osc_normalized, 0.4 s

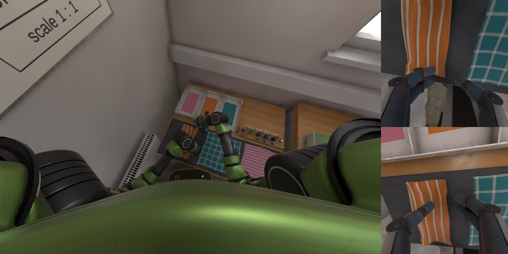R 428 -77 76, 5 13 -99, -38 -92 -14, 37, tips 0 -27 146, 12 26 147, -12 26 147. L 268 -14 77, 5 13 -99, -37 -92 -14, 36, tips 0 27 145, 12 -26 147, -12 -26 147. Base. Head -3 66. Camera 91 -3 877, 41 -2 -91, -5 -100 0

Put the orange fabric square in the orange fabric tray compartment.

[0.010, 0.029, -0.044, -0.027, 0.003, 0.000, 0.41, 0.000, 0.000, 0.000, 0.000, 0.008, 0.001, 0.000, 0.008, 0.000, 0.020, 0.035, -0.043, -0.020, 0.010, 0.000, 0.41, 0.000, 0.006, 0.000, 0.000, -0.008, 0.000, 0.000, -0.008, 0.000, 0.000, 0.000, 0.000, 0.000, 0.000]
